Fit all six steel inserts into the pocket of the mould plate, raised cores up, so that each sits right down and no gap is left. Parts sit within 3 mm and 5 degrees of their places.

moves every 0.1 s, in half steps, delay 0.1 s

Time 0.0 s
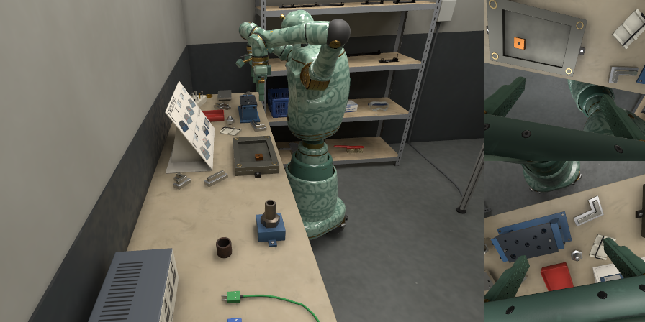C530 R512605642500600499504499400110e507557715 L516603567500600500496500600110e582539538

hold
B501503501
B502510504
R500500497 L500500497 B504519508
B506529513
B508538517
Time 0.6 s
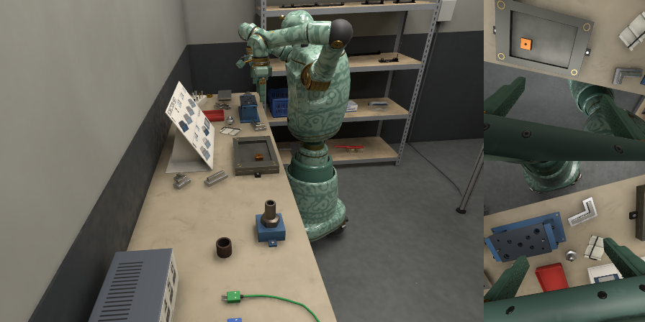C530 R511605635500600499505499400110e506557709 L516603560500600500494500600110e583539534

B510545519
B511551521
B511556523
B512558525
B512559525
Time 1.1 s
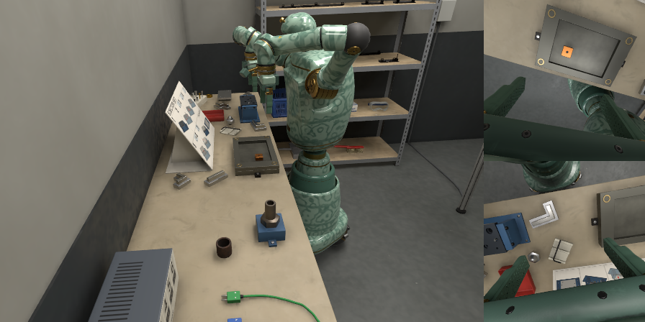C530 R509605596500600499514499401110e496557668 L521603522500600500485500599110e590539501

B511557524
B511555523
B511550522
B509545519
B507536515
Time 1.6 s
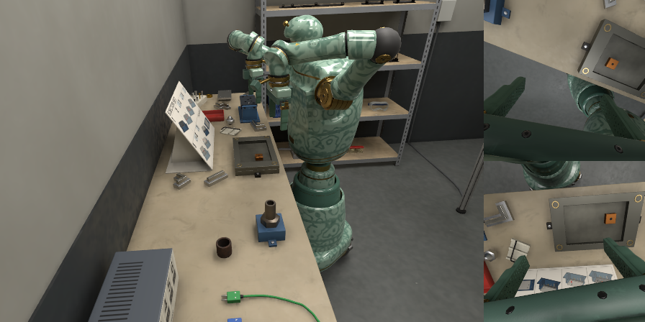C530 R511605560501600500523500403110e492557631 L528603487500600500477500597110e599539472

B506527512
B504518508
hold
hold
hold
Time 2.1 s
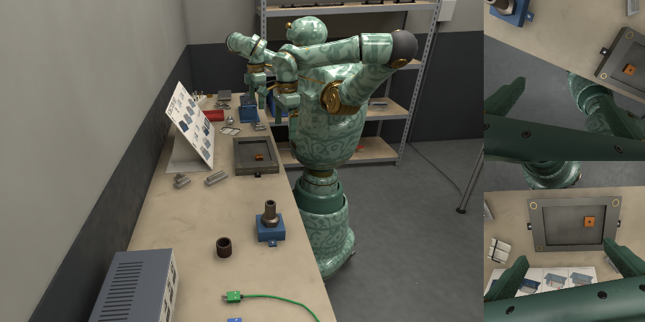C530 R512605550500600500525500403110e491557620 L531603477500600500475500597110e602539464

hold
hold
R497506525500504500462
R492514561500510500500
R488522590500514500500
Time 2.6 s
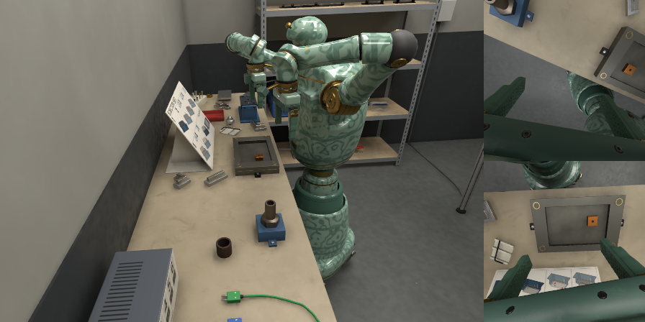C530 R511606554500600499523499403086e491557622 L531603477500600500475500597110e602539464

R486526606500518500500
R484528616500522500500
R484530619501524499500
R486530617503524500500
R486530617503524500500
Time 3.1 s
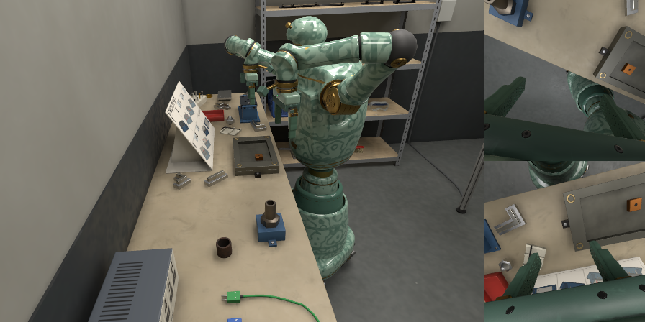C530 R506615586500600499502499400072e489565658 L531603478500600500475500597110e602539464

R484530619503526500500
R483530617501526499500
R482528616501526499500
R480528614503526500500
R476530613503528500500
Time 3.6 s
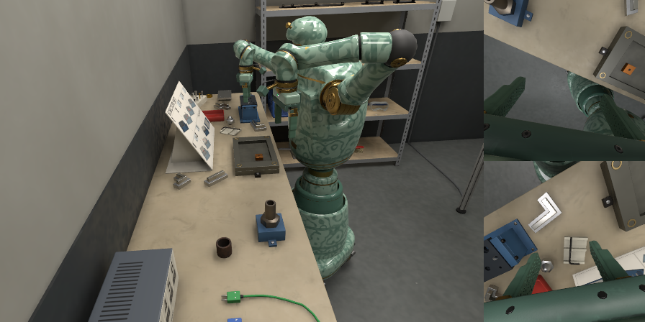C530 R501622615500600498480499402072e501574685 L531603478500600500475500597110e602539464

R469530611503528500500
R462528610503528500500
R458528608501526501500
R453530607501526501500
R449530605503528500500
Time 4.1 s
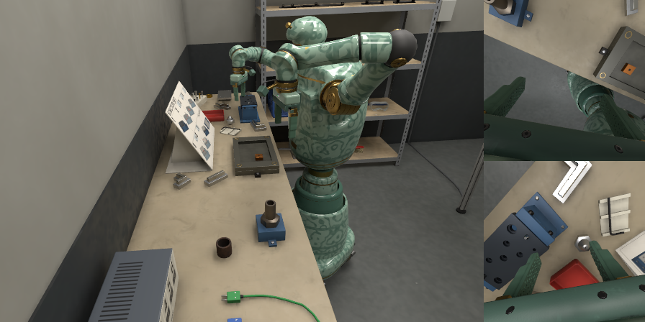C530 R490631648500600498454499411072e529590708 L531603478500600500475500597110e602539464

R446528605503528500500
R446528605503526500500
R445530607501524501500
R445530607501524501500
R445530607501524501500
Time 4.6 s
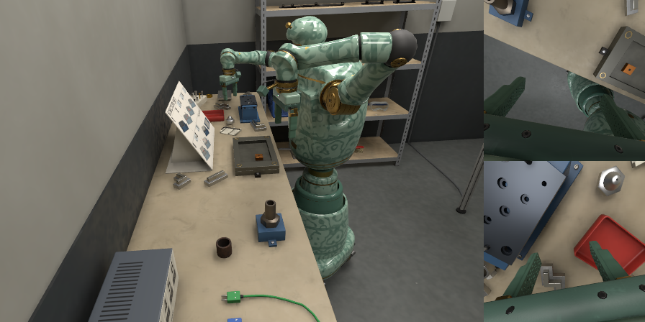C530 R476639676501600499434499425072e539595712 L531603478500600500475500597110e602539464

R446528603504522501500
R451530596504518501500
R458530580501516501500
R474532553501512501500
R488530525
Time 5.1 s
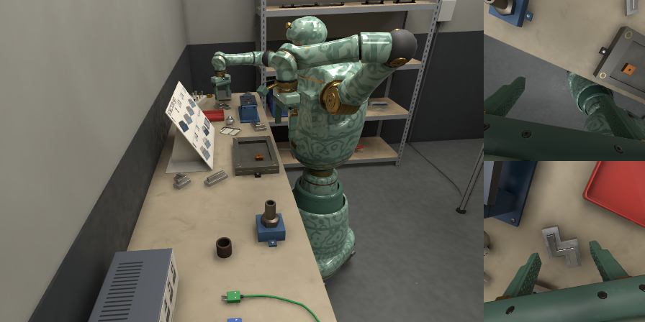C530 R464648699501600499423500437072e536594711 L531603478500600500475500597110e602539464

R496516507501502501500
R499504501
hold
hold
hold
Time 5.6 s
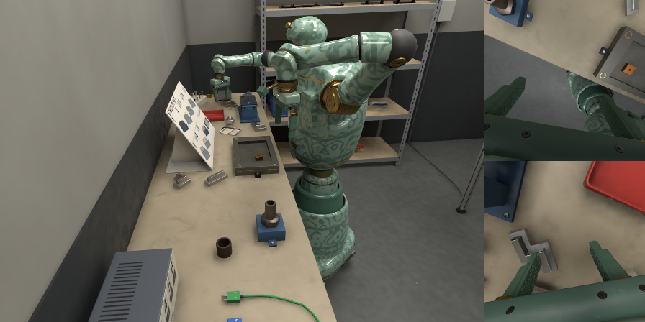C530 R464650700500600500422500437072e536594711 L531603478500600500475500597110e602539464

R514490514500498500500
R528482531501496501500
R540484544501496501500
R546494550500496500500
R532508536
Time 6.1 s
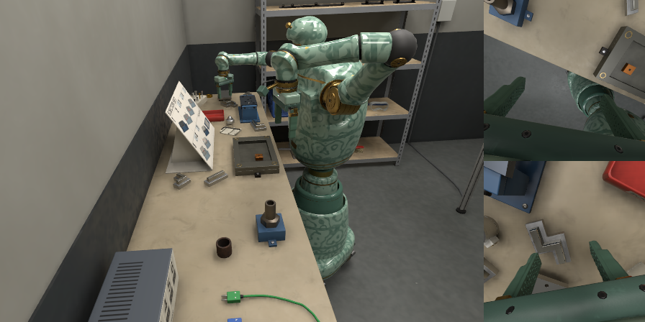C530 R472648708499600500424500435072e545596713 L531603478500600500475500597110e602539464

R514518517500498500500
R503514503
hold
hold
hold
R503514503
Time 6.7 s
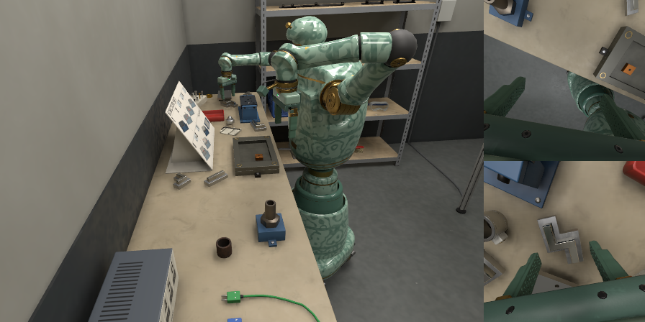C530 R473650710499600500425500434072e547596713 L531603478500600500475500597110e602539464

R504528504500502500500
R504532504
R503532503499502499500
R501524501
R500514500
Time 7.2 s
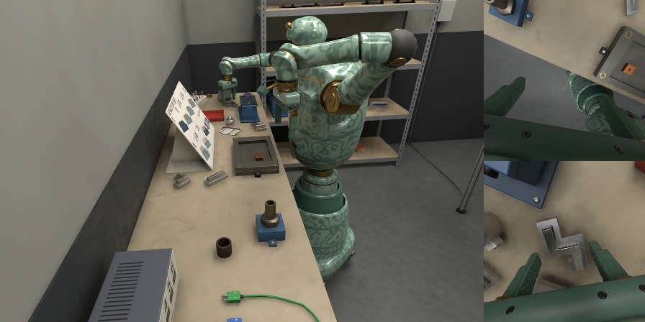C530 R474658711500600500424500435072e547596713 L531603478500600500475500597110e602539464

R500506500
hold
hold
R501498499500500500460
R501498499500500500460
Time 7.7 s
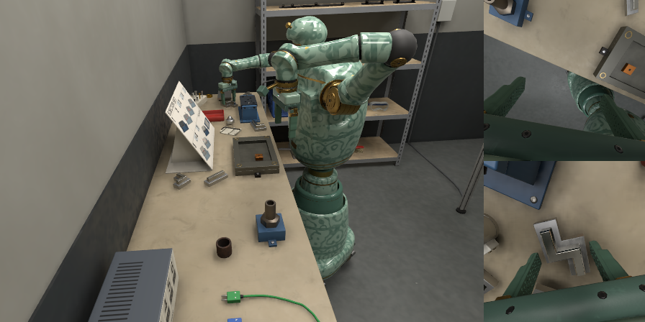C530 R474659711500600500424500435072e546596713 L531603478500600500475500597110e602539464

R500500500500500500460
R501500501500500500460
R500500500500500500490
R500500500500500500490
R500500500500500500490
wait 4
R500472500
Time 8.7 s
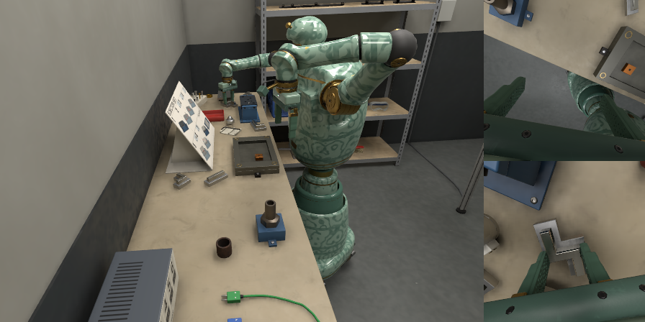C530 R474659711500600500424500435046e546596713 L531603478500600500475500597110e602539464

R500440497501502501500e506500503
R500406486501506501500
R500386466500510500500
R501400435500512500500
R500428405500512500500
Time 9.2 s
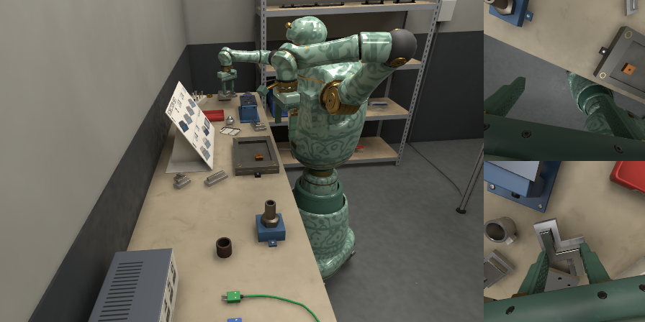C530 R474638704500600500420500440046e545594713 L531603478500600500475500597110e602539464

R500460388500510500500
R502482381499510501500
R503492377499512501500
R503496377500514500500
R503498377500514500500
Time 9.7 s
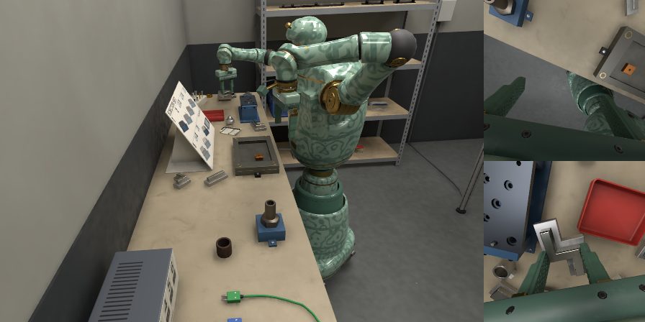C530 R474633672500600501414501450046e534592710 L531603478500600500475500597110e602539464

R503498377499512501500e430488474
R503498377499512501500e423482464
R504496378499514501500e420478458
R506498377500514500500e416484448
R509498380500512500500
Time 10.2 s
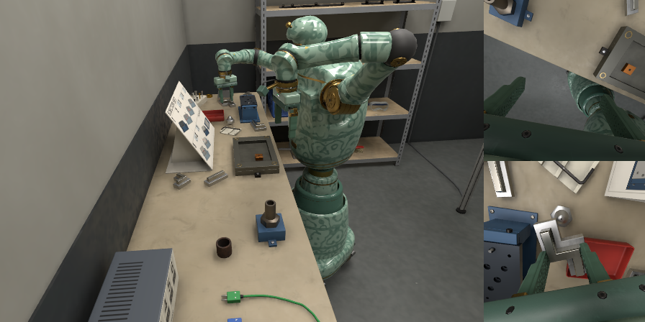C530 R475635639500600501408501461046e514589700 L531603478500600500475500597110e602539464

R516496379499512501500
R521496381499514501500
R527498382499514501500
R531498380499512501500
R534498383499512501500
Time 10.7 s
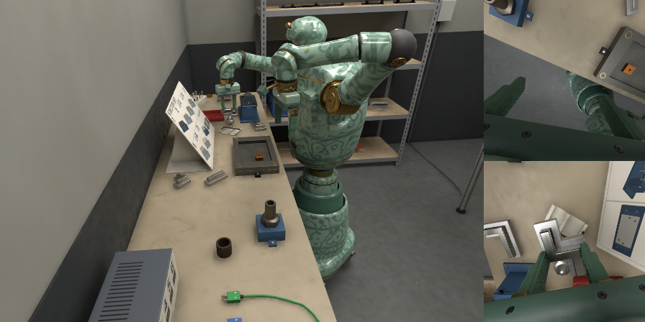C530 R481636607500600501404500472046e493588678 L531603478500600500475500597110e602539464

R537498383497514500500
R537498383497514500500
R535498382500512500500
R535498382500512500500
R538498382499512501500
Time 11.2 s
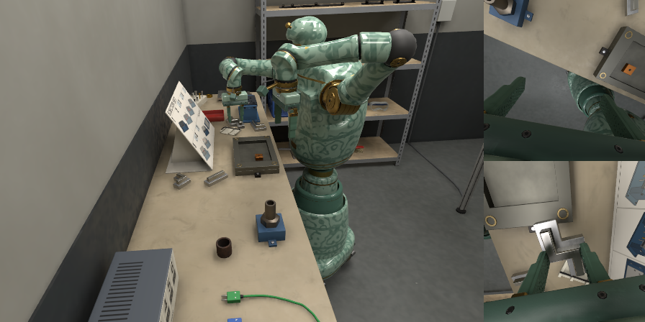C530 R490637575501600501401501484046e481590647 L531603478500600500475500597110e602539464

R538500382497510503500
R535504384499510501500
R532516399497510500500
R525528420497508500500e514530422
R516532454
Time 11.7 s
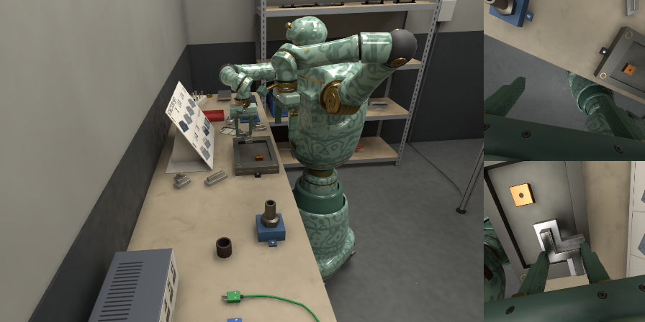C530 R498641549500600501400500492046e482592622 L531603478500600500475500597110e602539464

R507528482499502501500
R503516497
hold
hold
hold
hold
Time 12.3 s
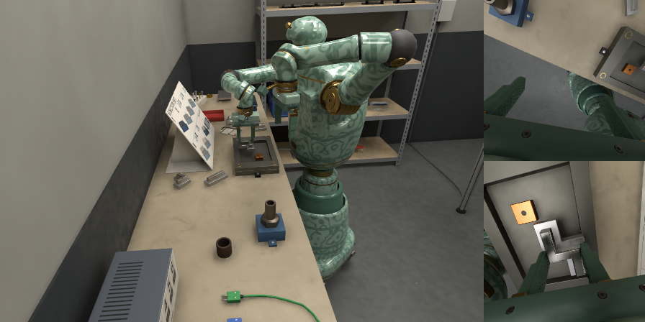C530 R500647545500600500400500494046e483597616 L531603478500600500475500597110e602539464

hold
R501494499
hold
hold
R501494501
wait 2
R503496503500502500500
R503500506
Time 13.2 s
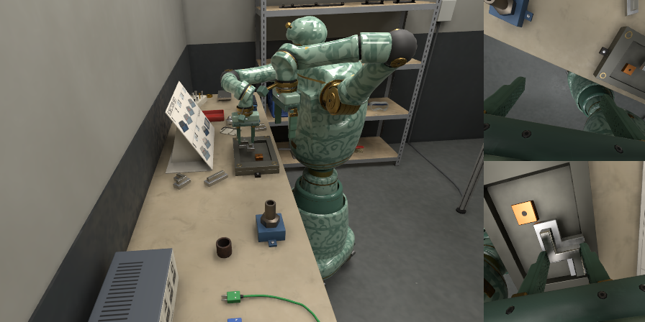C530 R500647545500600500400500494046e483597616 L531603478500600500475500597110e602539464

R503504506
R503504503
R503504500
R501506499
R500506500
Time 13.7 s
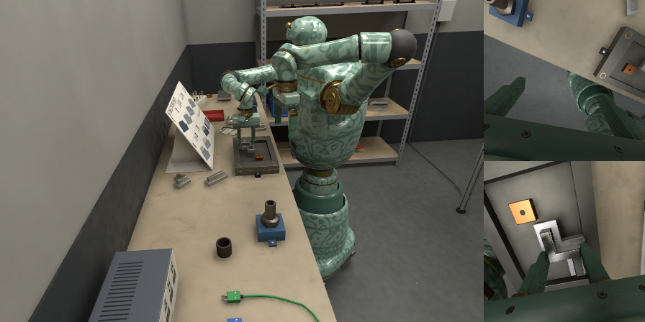C530 R500649546500600500400500495046e483599616 L531603478500600500475500597110e602539464

R501506501
R501506501
R501504501
R500504500
R500506500
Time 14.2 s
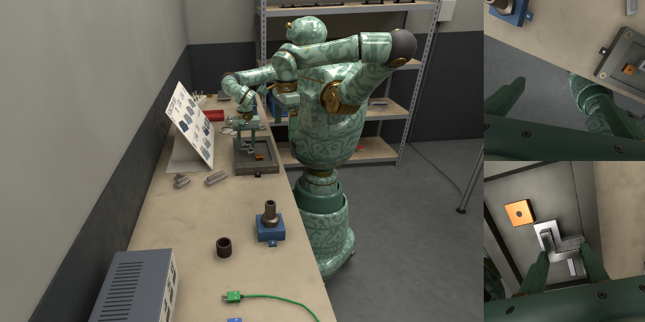C530 R500652546500600500400500495046e483600616 L531603478500600500475500597110e602539464

R501506501
R501508501500500500510
hold
hold
hold
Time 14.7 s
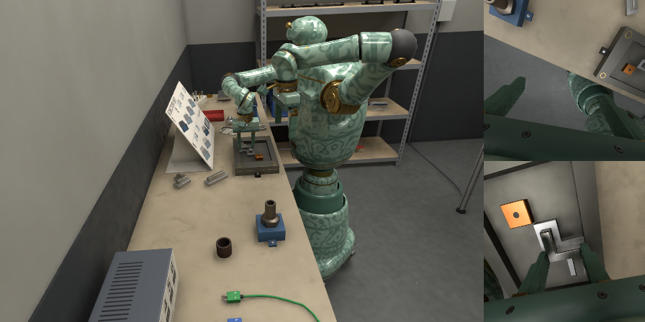C530 R500654546500600500400500495046e483601617 L531603478500600500475500597110e602539464

hold
hold
hold
hold
R500474506
R494448517
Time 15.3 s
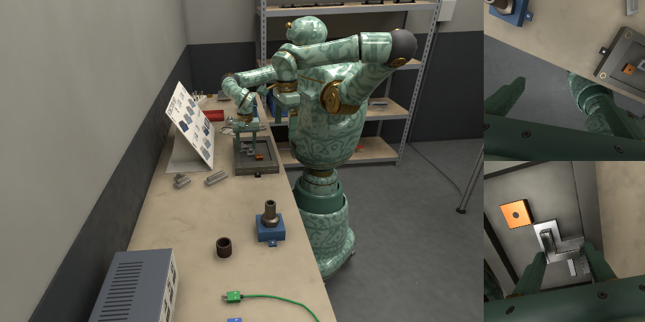C530 R500652546500600500400500495056e483600617 L531603478500600500475500597110e602539464

R480450553
R466468591500502500517
R460482611e490494613
R460494617
R460500617
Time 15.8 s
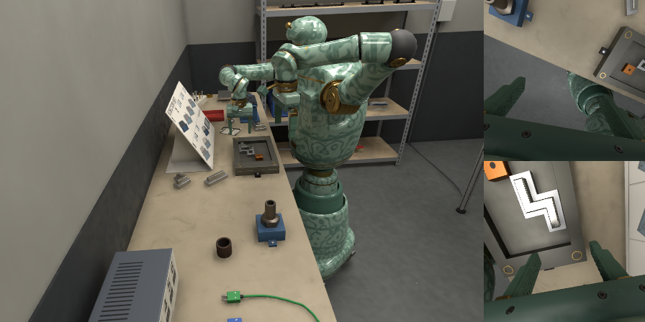C530 R491644569499600499400499495073e481595641 L531603478500600500475500597110e602539464

R460502614
R457502617501502499500
R458502614
R457502617
R459502615
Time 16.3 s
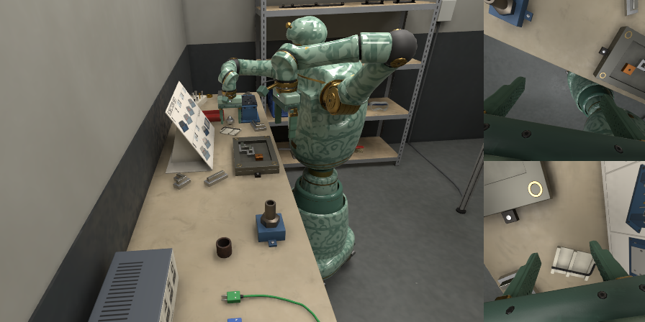C530 R479644600500600499400500496073e490594673 L531603478500600500475500597110e602539464

R459502615
R458502614503502500500
R455502614
R452502614
R445502610
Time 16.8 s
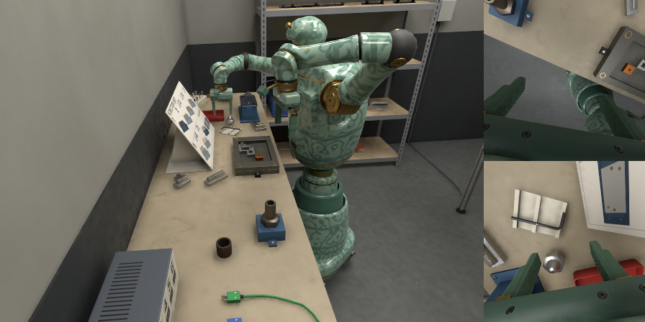C530 R467645631500600500400500497073e505592693 L531603478500600500475500597110e602539464

R434502604500502500500
R421502594
R413502585
R403502575
R394500567
